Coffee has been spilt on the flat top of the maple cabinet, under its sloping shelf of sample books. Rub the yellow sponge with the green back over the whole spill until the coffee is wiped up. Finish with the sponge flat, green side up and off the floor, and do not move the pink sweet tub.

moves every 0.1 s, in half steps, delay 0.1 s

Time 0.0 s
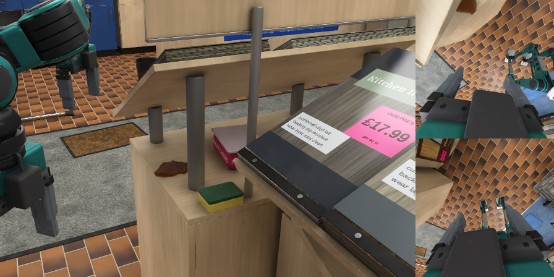C525 R441582344500600500465500406094e396536286 L423584487500600500465500406094e438528415

hold
L506506496500498496500
L515518491499496492496
L529532482497494484500
L544546473498490476497
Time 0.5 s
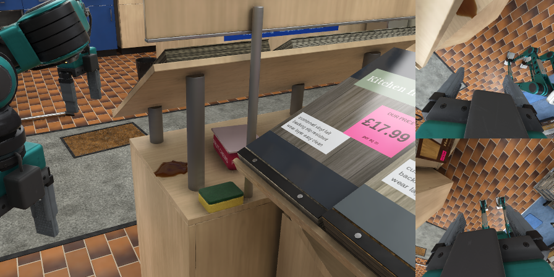C525 R441582344500600500465500406094e396536286 L426588485507600499468501405090e438528413

L557554468498486470500
L561556464496486470497
L563558461496484470500
L565558459496484468496
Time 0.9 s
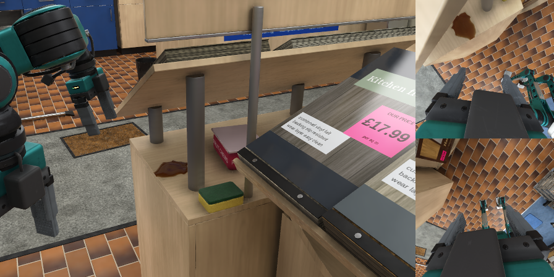C525 R441582344500600500465500406094e396536286 L440600477530595499480505402084e438530407

L563554457498484470500
L563550457498482472500
L567546457498480472500
L573542457498478472500
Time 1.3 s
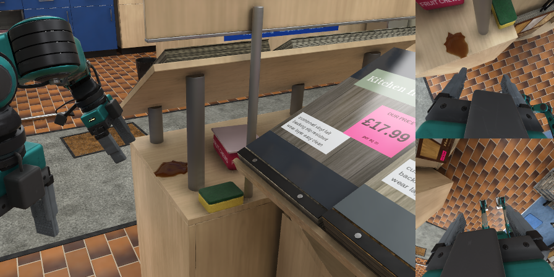C525 R441582344500600500465500406094e396536286 L454612467550586503495507400080e438534399

L578540456498476474500
L582536454500474476503
L582532456500474478500
L581528458499472480500
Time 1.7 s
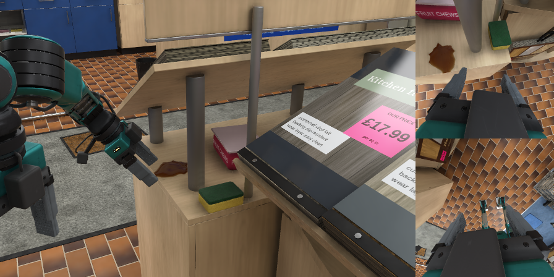C525 R441582344500600500465500406094e396536286 L472620458564576514515505401082e435539388

L585524462499470482496e483516459
L587522466497470486500
L574516475497474490500
L553510488498482494506
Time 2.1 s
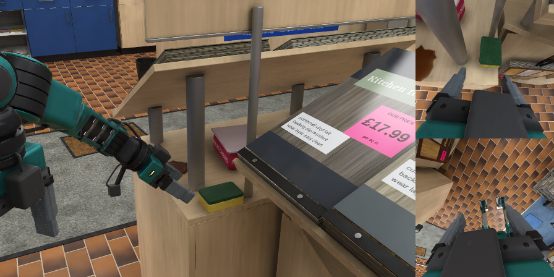C525 R441582344500600500465500406094e396536286 L491626450567569528539500408078e432542381

L531506494500490496500
L512502499
L504498500500500500500
hold
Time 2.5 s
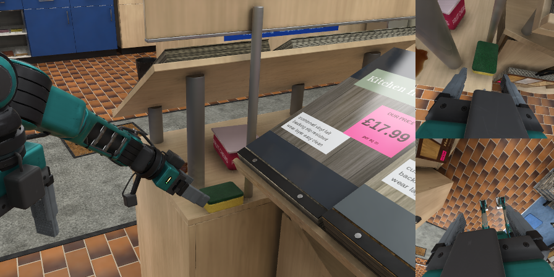C525 R441582344500600500465500406094e396536286 L494626450567568531542500409078e432543381

hold
L504502502
L510508505
L521516512e508528505
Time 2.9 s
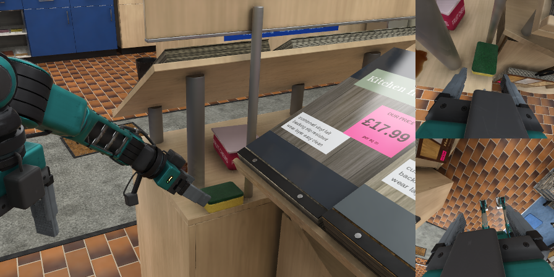C525 R441582344500600500465500406094e396536286 L495627451567568530542500409078e433544381

L533522518e513542513
L537524519e513544515
L537522519e513536519
L535516517e511528519
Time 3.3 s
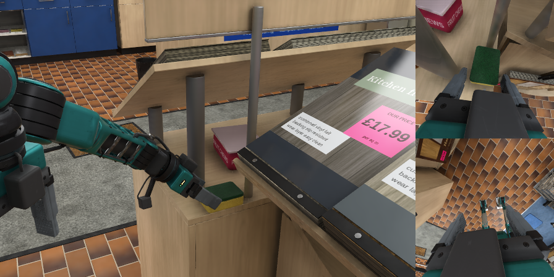C525 R441582344500600500465500406094e396536286 L504632455567568530542500409078e436552385

L533512515500500500466e509528517
L525508510
L518504507
hold
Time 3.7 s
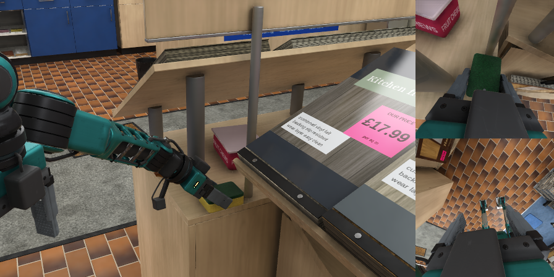C525 R441582344500600500465500406094e396536286 L508634457567568531542500409059e438556389

L502502500
hold
hold
L500502500
